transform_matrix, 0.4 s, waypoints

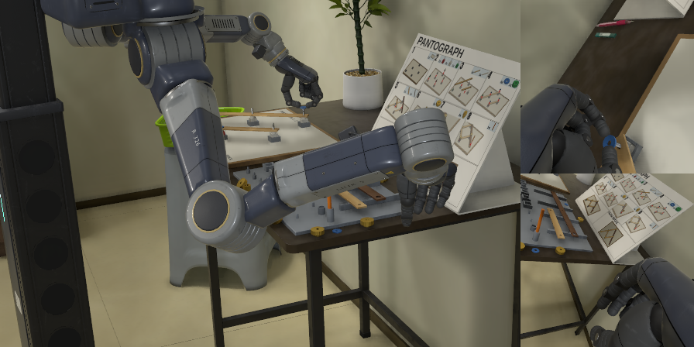R 354 -472 129, 6 30 -95, 70 66 26, 20, tips 15 30 124, 21 64 126, 4 64 125, -12 65 122, -28 67 109. L 642 388 59, 3 -1 -100, -80 60 -2, 4, tips 17 -33 107, 19 -59 108, 6 -44 64, -10 -42 57, -22 -41 52. Base. Camera -366 -1489 629, 40 86 -33, 90 -44 -6
right matrix: -0.708 0.703 0.062 0.354 0.685 0.663 0.304 -0.472 0.172 0.258 -0.951 0.129; gripper: 0.020; thumb: 0.015 0.030 0.124; index: 0.021 0.064 0.126; middle: 0.004 0.064 0.125; ring: -0.012 0.065 0.122; little: -0.028 0.067 0.109
left matrix: -0.603 -0.797 0.026 0.642 -0.797 0.603 -0.006 0.388 -0.011 -0.025 -1.000 0.059; gripper: 0.004; thumb: 0.017 -0.033 0.107; index: 0.019 -0.059 0.108; middle: 0.006 -0.044 0.064; ring: -0.010 -0.042 0.057; little: -0.022 -0.041 0.052
base: 0.000 0.000 0.000

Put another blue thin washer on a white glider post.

right matrix: -0.708 0.704 0.061 0.354 0.686 0.663 0.300 -0.472 0.171 0.254 -0.952 0.128; thumb: 0.015 0.028 0.125; index: 0.021 0.065 0.126
left matrix: -0.604 -0.797 0.024 0.642 -0.797 0.604 -0.006 0.387 -0.009 -0.023 -1.000 0.052; gripper: 0.000; thumb: 0.018 -0.035 0.106; index: 0.019 -0.054 0.106; middle: 0.006 -0.044 0.065; ring: -0.010 -0.041 0.058; little: -0.021 -0.040 0.053
